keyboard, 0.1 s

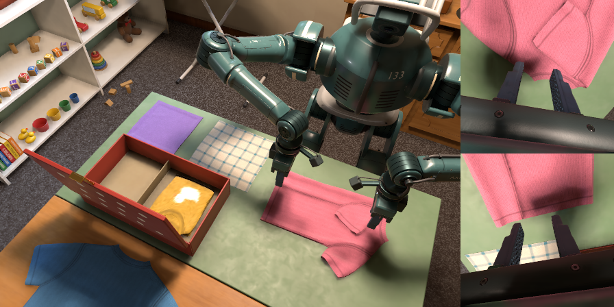R 141 854 571, -3 100 -6, -41 -7 -91, 40. L 372 851 435, -3 100 -6, 41 6 91, 37. Base. Camera 946, -1 79 61, 100 1 0

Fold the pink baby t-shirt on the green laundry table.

R> a5 f1 s10 x3 L> a10 f2 s13 i1
